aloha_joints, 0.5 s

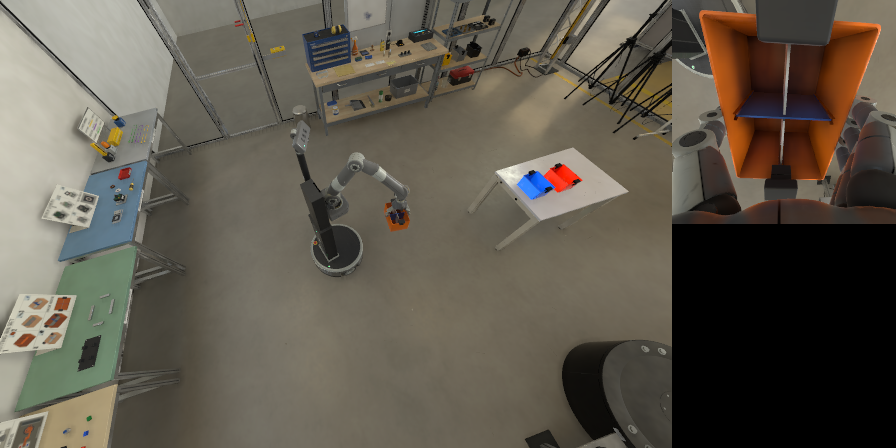R joints 30 23 -14 106 -8 60 -44, 448 -343 1018, 1 0 -100, 94 -35 0, 138, tips 0 -81 176, 30 80 178, 0 80 178, -30 80 178. Torso joints 786. Base. Camera -352 -1015 2584, 18 47 -86, 86 -50 -9
[0.520, 0.410, -0.250, 1.854, -0.145, 1.042, -0.760, 0.90, 0.000, -0.081, 0.176, 0.030, 0.080, 0.178, 0.000, 0.080, 0.178, -0.030, 0.080, 0.178, 0.786, 0.000, 0.000, 0.000]

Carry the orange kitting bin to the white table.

[0.517, 0.410, -0.250, 1.851, -0.148, 1.045, -0.758, 0.81, 0.000, -0.051, 0.181, 0.030, 0.063, 0.181, 0.000, 0.057, 0.182, -0.030, 0.063, 0.181, 0.786, 0.110, 0.001, 0.018]
